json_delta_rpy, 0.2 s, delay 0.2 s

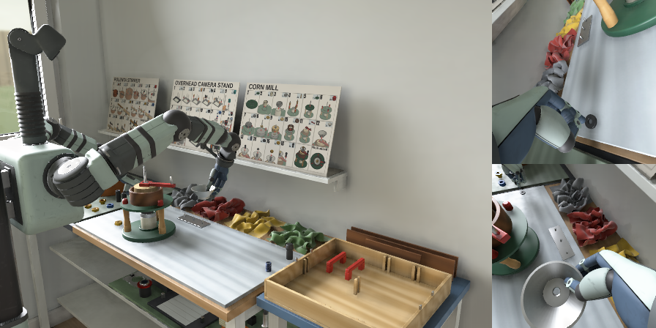R 575 -127 190, -62 13 -78, 72 48 -50, 0, tips 14 41 101, 16 50 105, 2 45 105, -10 50 101. L 562 348 47, 0 0 -100, -71 70 0, 0, tips 18 -36 68, 15 -37 103, 5 -36 63, -9 -34 55. Base. Camera -376 -1211 657, 70 66 -25, 68 -73 -1

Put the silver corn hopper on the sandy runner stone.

{"right": {"position": {"x": -9.7, "y": 15.8, "z": 27.0}, "rotation": {"roll": 0.5, "pitch": -0.3, "yaw": 0.4}}}
